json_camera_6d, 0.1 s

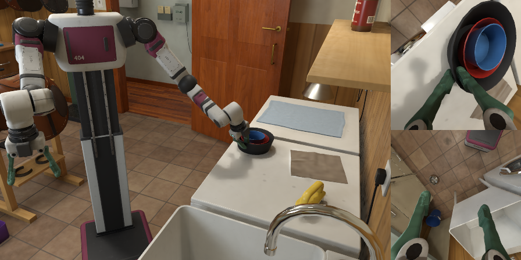R -443 125 866, -1 89 45, 94 -15 31, 100. L 224 65 1426, 33 67 66, 69 -65 31, 5. Camera 1594, 1 -89 -45
{"right": {"position": [-0.443, 0.125, 0.866], "rotation": [-0.345, -0.423, 0.838, 0.938, -0.147, 0.312], "gripper": 0.100}, "left": {"position": [0.224, 0.065, 1.426], "rotation": [-0.642, -0.353, 0.680, 0.690, -0.653, 0.312], "gripper": 0.005}}

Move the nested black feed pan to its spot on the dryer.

{"right": {"position": [-0.443, 0.125, 0.866], "rotation": [-0.346, -0.423, 0.838, 0.938, -0.148, 0.312], "gripper": 0.100}, "left": {"position": [0.221, 0.049, 1.410], "rotation": [-0.622, -0.356, 0.697, 0.701, -0.651, 0.293], "gripper": 0.000}}
